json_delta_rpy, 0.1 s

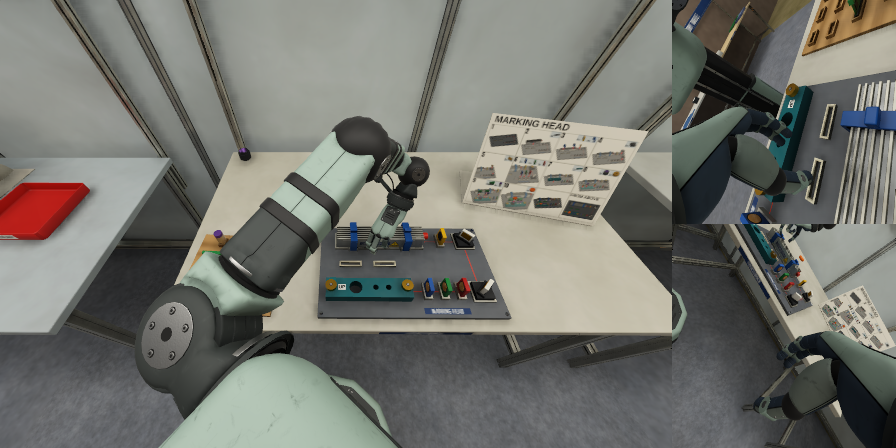R 324 -483 183, 0 0 -100, 57 82 0, 51, tips 12 8 104, 20 71 105, 5 71 105, -8 34 56. L 467 198 112, 0 0 -100, 100 8 0, 45, tips 13 -10 104, 20 -68 105, 5 -68 105, -8 -34 55. Base. Head 40 52. Camera 113 45 654, 47 40 -78, 64 -76 0

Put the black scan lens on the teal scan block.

{"right": {"position": {"x": -0.5, "y": -0.4, "z": -0.1}}, "left": {"position": {"x": -0.1, "y": -0.4, "z": 0.4}}, "base": {"forward": 13.8, "left": 24.3, "turn_left": 1.7}}
